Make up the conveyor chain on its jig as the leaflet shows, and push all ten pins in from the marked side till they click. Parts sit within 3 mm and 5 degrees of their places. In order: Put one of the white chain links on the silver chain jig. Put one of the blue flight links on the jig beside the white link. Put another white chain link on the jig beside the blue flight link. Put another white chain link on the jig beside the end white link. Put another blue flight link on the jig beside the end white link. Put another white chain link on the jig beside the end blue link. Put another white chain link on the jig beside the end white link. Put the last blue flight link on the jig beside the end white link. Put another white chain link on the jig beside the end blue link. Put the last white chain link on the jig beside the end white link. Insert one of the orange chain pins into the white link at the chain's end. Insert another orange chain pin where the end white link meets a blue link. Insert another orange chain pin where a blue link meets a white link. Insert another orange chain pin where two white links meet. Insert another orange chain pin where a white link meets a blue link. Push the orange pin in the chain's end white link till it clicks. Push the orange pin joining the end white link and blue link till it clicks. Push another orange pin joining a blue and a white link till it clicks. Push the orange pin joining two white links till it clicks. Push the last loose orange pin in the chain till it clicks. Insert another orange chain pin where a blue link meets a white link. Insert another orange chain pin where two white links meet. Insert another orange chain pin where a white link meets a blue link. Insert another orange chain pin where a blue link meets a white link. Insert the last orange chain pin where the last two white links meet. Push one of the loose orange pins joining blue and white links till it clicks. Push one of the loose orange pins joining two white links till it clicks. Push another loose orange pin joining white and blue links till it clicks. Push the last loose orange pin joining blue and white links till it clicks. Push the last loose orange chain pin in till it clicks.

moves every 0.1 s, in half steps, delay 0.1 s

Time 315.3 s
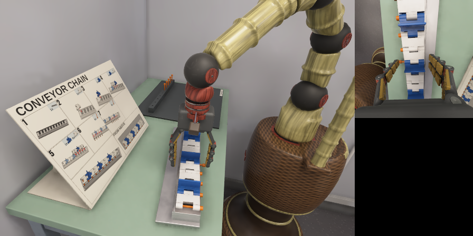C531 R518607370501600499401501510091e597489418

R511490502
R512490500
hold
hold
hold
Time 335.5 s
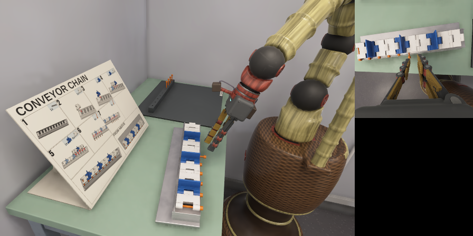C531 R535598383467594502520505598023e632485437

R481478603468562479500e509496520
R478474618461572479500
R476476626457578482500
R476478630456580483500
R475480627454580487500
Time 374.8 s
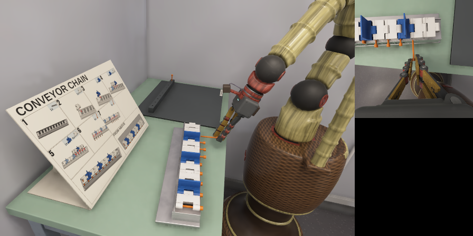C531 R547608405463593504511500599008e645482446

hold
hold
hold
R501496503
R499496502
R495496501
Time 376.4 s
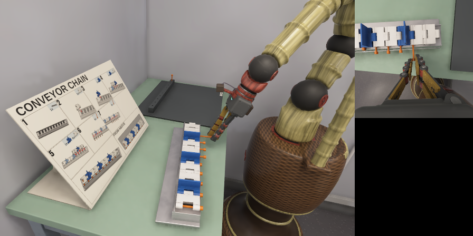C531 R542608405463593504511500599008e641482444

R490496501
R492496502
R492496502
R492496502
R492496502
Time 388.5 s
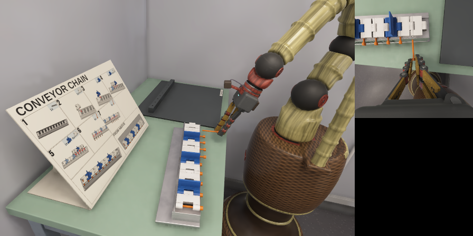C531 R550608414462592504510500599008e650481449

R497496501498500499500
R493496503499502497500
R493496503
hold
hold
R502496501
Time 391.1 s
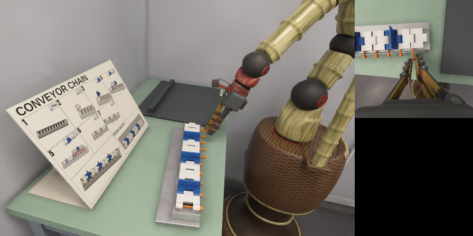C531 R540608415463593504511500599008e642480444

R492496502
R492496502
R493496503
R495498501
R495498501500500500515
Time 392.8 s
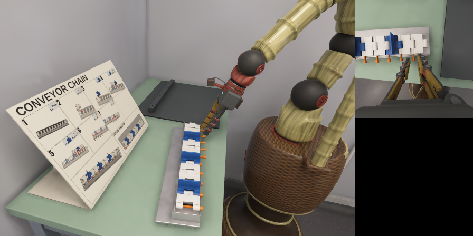C531 R537607415463593504511500599022e639480443

R502442501498506499540
R499446495493520500540
R496462491487534499540
R493480484479554497540
R493492480474572496540
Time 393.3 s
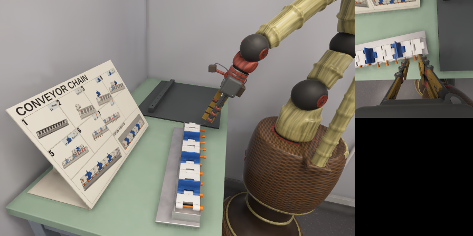C531 R536595414464593504528506596032e644478445

R491498476472586497540
R491498476470592496540
R491498476469596498537
R490496473469598498500
R492498474472598497500
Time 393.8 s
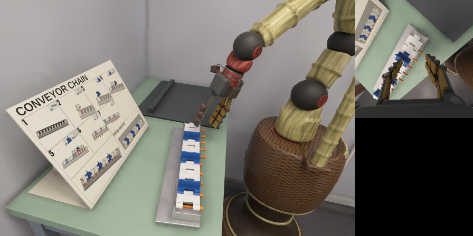C531 R533595408471596505587524543076e637478442

R490498473473598495500
R490498473474598496500
R490496473476598497500
R492496474477600496500e468510483
R492496474479600497500e468510483
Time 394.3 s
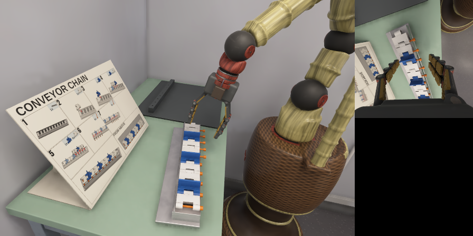C531 R530596400479598505586521454090e629479438

R489498475480600498500
R490496473480600498500
R492496474481600496500
R492496474484600495500
R490496473484600495500
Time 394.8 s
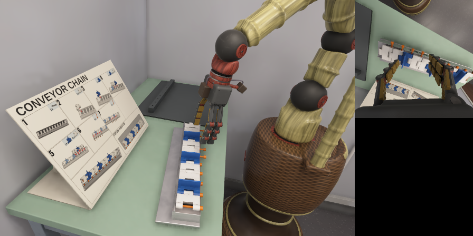C531 R527595393487599504516506402090e622481434

R490498473486600496500
R491496476487600495500
R492496474489600496500
R492498474491600495500
R492498474491600495500
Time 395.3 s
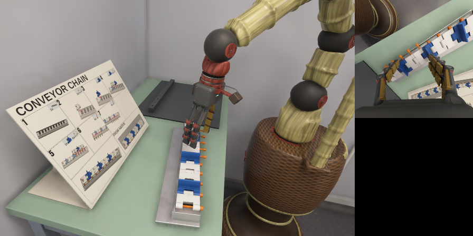C531 R524595386494600502433497426090e614483430

R491498476491596495500
R492496479494590494500
R494494483496574495500
R495498485498558496500
R498502492498538499500
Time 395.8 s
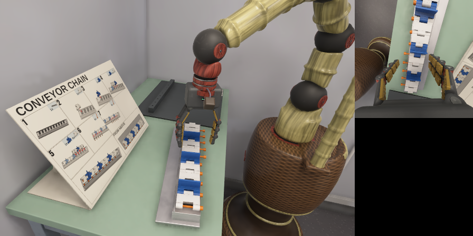C531 R521595380499600500400499495090e607485426

R500512496498522499500
R503524499498510499500
R503534499
R502538501
R502536501
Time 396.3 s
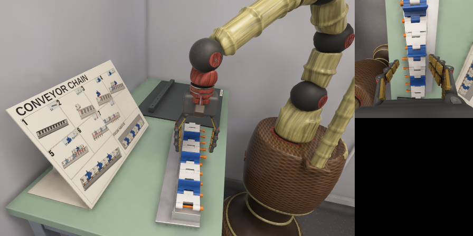C531 R521602379501600499401501510090e604486424

R503528502
R503516502
R502504501
hold
hold
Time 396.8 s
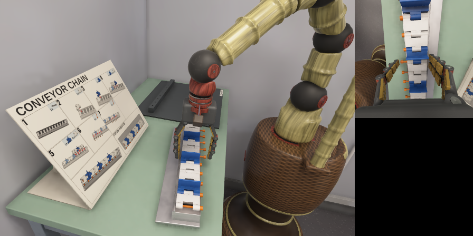C531 R521608379501600499400501510090e602488423

hold
hold
hold
R504494500
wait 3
R496498502
R492498502
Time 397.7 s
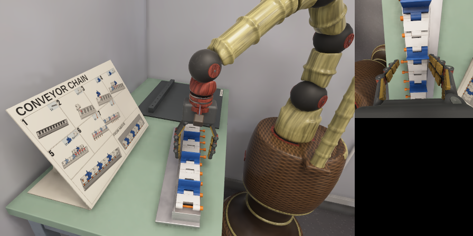C531 R521607379501600499400501510090e602488423

R489498503
R491496504
R491496504501500503500
R493496503501500503465
R503494499
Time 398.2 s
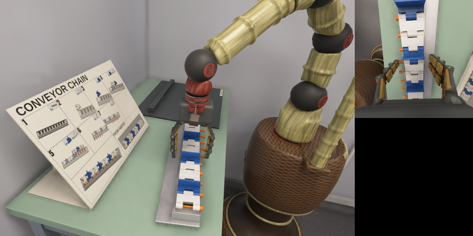C531 R518607379500600499400500510091e600489423

R512490500
R514490499
hold
hold
hold
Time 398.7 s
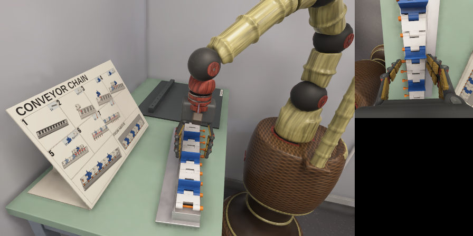C531 R520606379500600499400500510074e602488423

hold
hold
hold
hold
hold
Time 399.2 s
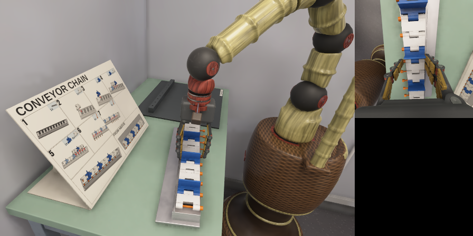C531 R520606379500600499400500510065e602488423

hold
hold
hold
hold
R503500502500500500525
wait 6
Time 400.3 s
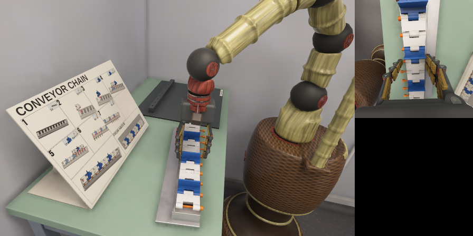C531 R520606379500600499400500510074e601488423

hold
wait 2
R503496502
R509498508
R512500514
R512500526
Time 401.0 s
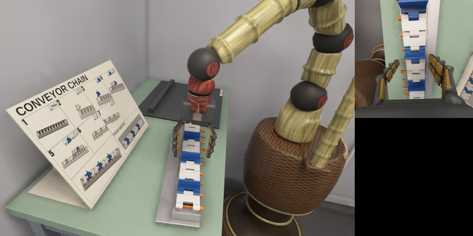C531 R520607380500600499400500510090e602488423

R510500534
R508500537
R504498533
R497496521
R493498512
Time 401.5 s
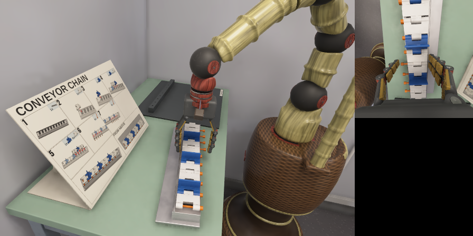C531 R522607387500600499400500510090e605487427

R490498505
R489496503
R491494504
R493494503499500502465
R506492501
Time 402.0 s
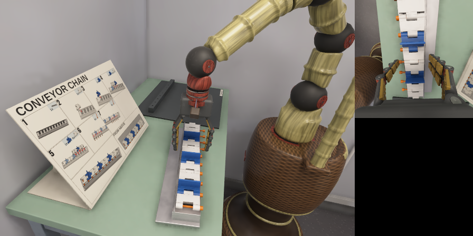C531 R519607389501600499400501510090e603487427

R514490499
R513490498
hold
hold
hold
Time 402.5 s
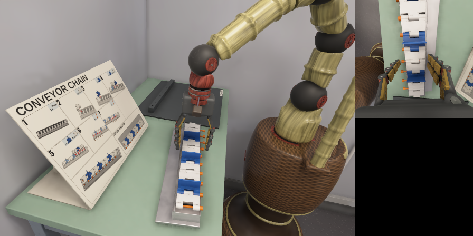C531 R521606389500600499400500510080e604486427

hold
R501498503
Re498512496
hold
hold
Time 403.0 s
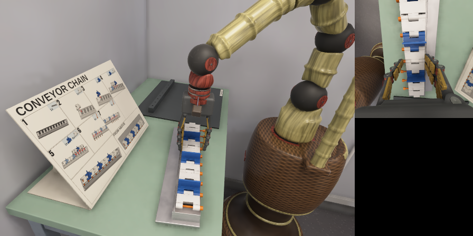C531 R520606389500600499401500510065e604487427

hold
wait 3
R503500502500500500525
hold
hold
hold
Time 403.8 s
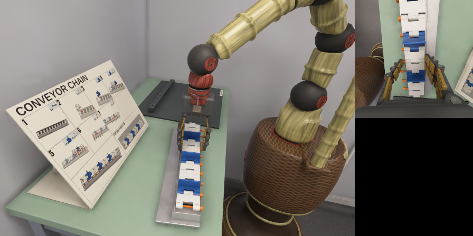C531 R520606389500600499400501510068e604487427

hold
hold
hold
hold
hold
R508496507
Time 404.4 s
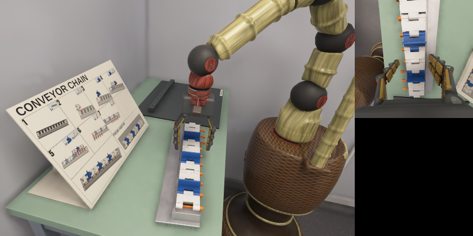C531 R521606389500600499400500510090e604487427

R512498512
R512500523
R509500531
R508500537
R506498534
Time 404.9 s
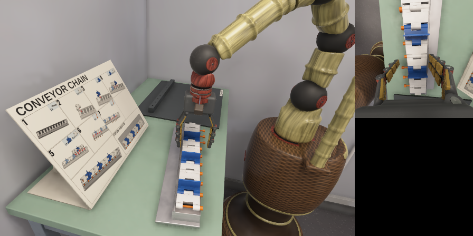C531 R523607395500600499400501510090e607486430

R499498525
R493498515502500501500
R490498508
R491496504
R492496502
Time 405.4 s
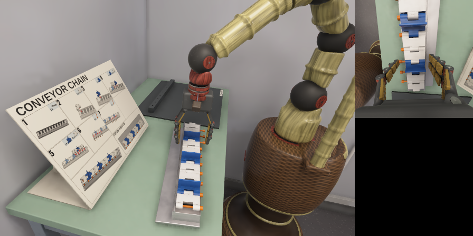C531 R521607398500600499400500510090e606486431

R492496502500500500465
R502492501
R512490500
R514490499
hold
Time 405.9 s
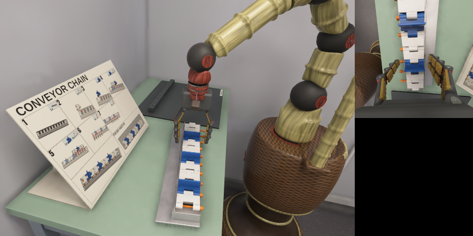C531 R521607398500600499400501510085e606486431

hold
hold
hold
hold
hold
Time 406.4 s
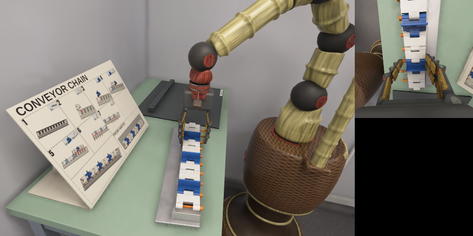C531 R522606398501600499401501510068e606486431

hold
hold
hold
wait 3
R504500500499500502525
hold
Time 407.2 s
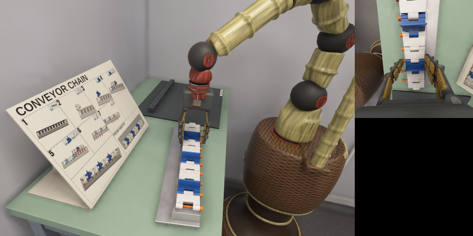C531 R521606398501600499400501510065e607486431

hold
hold
hold
hold
hold
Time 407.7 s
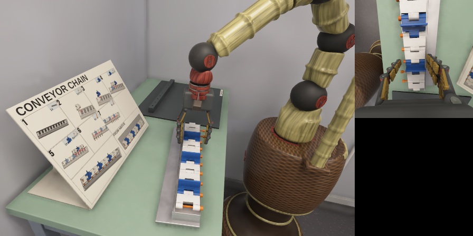C531 R522607398500600499400500510082e607486431

hold
hold
R504496505
R510498511
R514500520
R513502529
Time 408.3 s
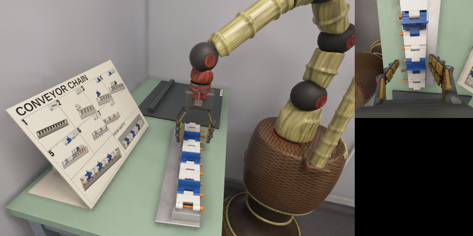C531 R523607399500600499400500510090e608486432

R507500535
R506500536
R501498529
R496496519
R490496508
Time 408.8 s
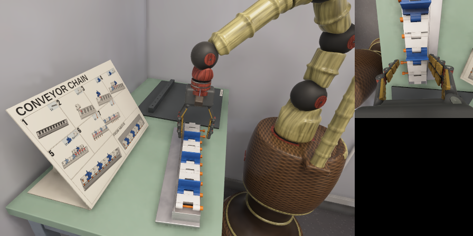C531 R523607407500600499400500510090e610485434

R491496504
R492496502
R492496502502500501465
R497494501
R509490501
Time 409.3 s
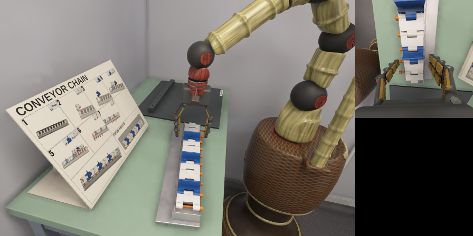C531 R521607408501600500400501510090e607485434

R513490501499500502500
R512492500
hold
hold
hold
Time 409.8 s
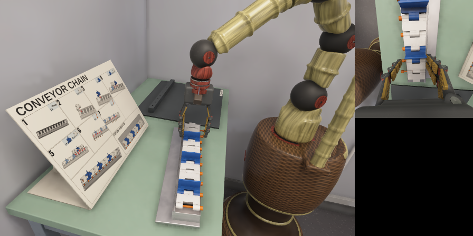C531 R523606408500600499400500510072e610485434

hold
hold
hold
hold
hold
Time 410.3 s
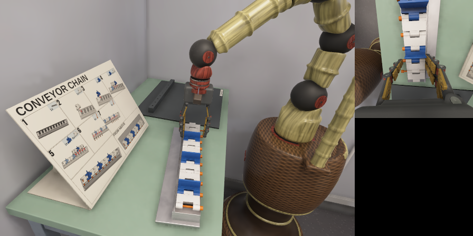C531 R523606408501600499401501510068e609485434

hold
hold
hold
hold
hold
hold
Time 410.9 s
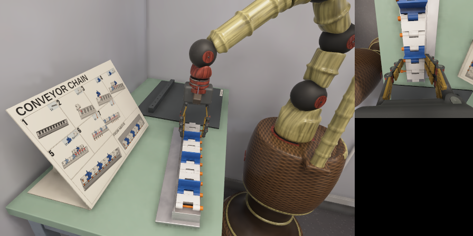C531 R522606408500600499400500510065e609485434

hold
hold
hold
hold
hold
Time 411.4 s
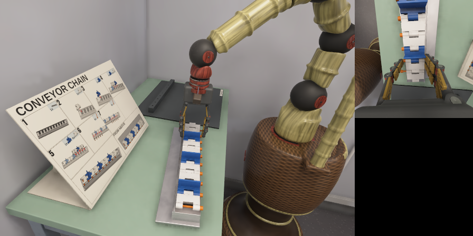C531 R522606408500600499400500510065e609485434

R504500500500500500525
hold
hold
hold
hold
hold
